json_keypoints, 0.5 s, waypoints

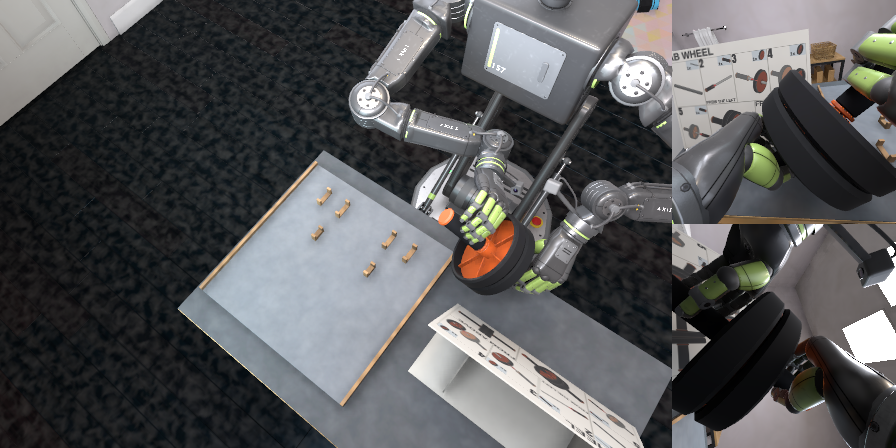R 485 120 211, 96 -10 -27, 26 70 67, 24, tips 15 27 124, 21 65 126, 4 66 125, -13 66 122, -27 63 109. L 456 233 118, 28 -43 -86, -93 -33 -14, 26, tips 16 -25 124, 21 -66 125, 5 -66 125, -12 -66 122, -28 -63 109. Base. Camera 941 250 1156, -30 -34 -89, -62 78 -8
{"right": {"points": [370.1, 132.4, 242.5, 479.4, 104.9, 195.8, 490.9, 135.7, 225.4], "thumb": [15.2, 26.5, 124.3], "index": [21.1, 65.4, 125.7], "middle": [3.9, 66.2, 125.0], "ring": [-12.8, 66.2, 121.7], "little": [-27.4, 62.8, 108.8]}, "left": {"points": [422.7, 284.8, 221.0, 434.8, 225.9, 114.7, 477.3, 240.9, 121.0], "thumb": [15.5, -25.4, 124.2], "index": [21.2, -65.5, 125.1], "middle": [4.7, -66.3, 125.3], "ring": [-12.2, -65.5, 121.7], "little": [-27.8, -62.8, 109.4]}, "base": [0.0, 0.0, 0.000]}

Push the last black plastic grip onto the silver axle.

{"right": {"points": [379.1, 133.8, 233.6, 480.7, 110.6, 172.2, 493.5, 124.5, 195.3], "thumb": [14.8, 59.7, 111.2], "index": [20.3, 46.4, 119.4], "middle": [4.2, 56.3, 121.3], "ring": [-12.2, 60.5, 120.0], "little": [-27.5, 63.1, 108.8]}, "left": {"points": [450.7, 278.9, 242.8, 449.4, 247.9, 125.8, 479.9, 253.3, 128.2], "thumb": [18.6, -59.6, 111.1], "index": [20.4, -47.4, 118.7], "middle": [4.4, -55.4, 121.3], "ring": [-12.3, -61.4, 120.4], "little": [-27.7, -62.7, 109.4]}, "base": [0.3, 0.6, 0.000]}
